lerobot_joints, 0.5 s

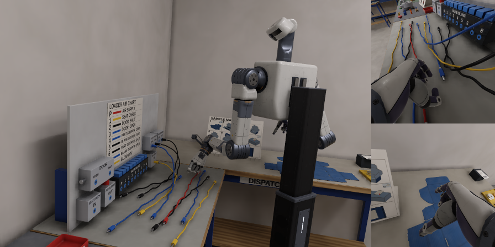R joints -16 23 18 130 -5 -93 83, 391 -460 228, 36 4 -93, 10 -99 0, 72, tips 15 -12 123, 15 105 124, 6 43 74, -10 40 66, -22 39 60. L joints 0 -2 -15 86 -43 -106 154, 401 276 32, 34 33 -88, 70 -72 0, 18, tips 17 -24 106, 17 -70 107, 6 -44 74, -10 -40 66, -21 -39 59. Torso joints 936. Base. Camera -927 1199 574, 82 -55 -16, -54 -84 7
{"right_j1.pos": -15.6, "right_j2.pos": 23.1, "right_j3.pos": 18.5, "right_j4.pos": 129.7, "right_j5.pos": -5.3, "right_j6.pos": -93.1, "right_j7.pos": 83.0, "right_grip.pos": 75, "right_thumb_x.pos": 15.1, "right_thumb_y.pos": -12.3, "right_thumb_z.pos": 123.0, "right_index_x.pos": 15.0, "right_index_y.pos": 105.5, "right_index_z.pos": 123.6, "right_middle_x.pos": 6.1, "right_middle_y.pos": 43.3, "right_middle_z.pos": 74.4, "right_ring_x.pos": -9.8, "right_ring_y.pos": 39.9, "right_ring_z.pos": 66.3, "right_little_x.pos": -21.6, "right_little_y.pos": 38.8, "right_little_z.pos": 60.0, "left_j1.pos": 0.2, "left_j2.pos": -1.8, "left_j3.pos": -14.6, "left_j4.pos": 85.9, "left_j5.pos": -42.8, "left_j6.pos": -105.9, "left_j7.pos": 153.8, "left_grip.pos": 19, "left_thumb_x.pos": 16.9, "left_thumb_y.pos": -23.6, "left_thumb_z.pos": 106.4, "left_index_x.pos": 16.9, "left_index_y.pos": -70.3, "left_index_z.pos": 107.3, "left_middle_x.pos": 6.2, "left_middle_y.pos": -43.5, "left_middle_z.pos": 74.1, "left_ring_x.pos": -9.8, "left_ring_y.pos": -40.0, "left_ring_z.pos": 65.7, "left_little_x.pos": -21.2, "left_little_y.pos": -38.7, "left_little_z.pos": 59.3, "t1.pos": 936.2, "forward.pos": 0.0, "left.pos": 0.0, "turn_left.pos": 0.0}

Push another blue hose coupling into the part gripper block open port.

{"right_j1.pos": -15.6, "right_j2.pos": 23.1, "right_j3.pos": 18.5, "right_j4.pos": 129.8, "right_j5.pos": -5.3, "right_j6.pos": -93.1, "right_j7.pos": 83.1, "right_grip.pos": 75, "right_thumb_x.pos": 14.9, "right_thumb_y.pos": -11.9, "right_thumb_z.pos": 123.1, "right_index_x.pos": 14.8, "right_index_y.pos": 105.7, "right_index_z.pos": 124.1, "right_middle_x.pos": 6.1, "right_middle_y.pos": 43.3, "right_middle_z.pos": 74.2, "right_ring_x.pos": -9.7, "right_ring_y.pos": 40.2, "right_ring_z.pos": 66.1, "right_little_x.pos": -21.5, "right_little_y.pos": 38.7, "right_little_z.pos": 59.6, "left_j1.pos": 6.1, "left_j2.pos": -0.3, "left_j3.pos": -10.2, "left_j4.pos": 78.0, "left_j5.pos": -37.8, "left_j6.pos": -103.2, "left_j7.pos": 149.3, "left_grip.pos": 11, "left_thumb_x.pos": 16.9, "left_thumb_y.pos": -28.6, "left_thumb_z.pos": 106.4, "left_index_x.pos": 17.1, "left_index_y.pos": -64.0, "left_index_z.pos": 107.4, "left_middle_x.pos": 6.2, "left_middle_y.pos": -43.9, "left_middle_z.pos": 74.0, "left_ring_x.pos": -9.8, "left_ring_y.pos": -39.9, "left_ring_z.pos": 65.7, "left_little_x.pos": -20.9, "left_little_y.pos": -38.8, "left_little_z.pos": 59.3, "t1.pos": 936.3, "forward.pos": -0.1, "left.pos": 0.1, "turn_left.pos": 0.0}
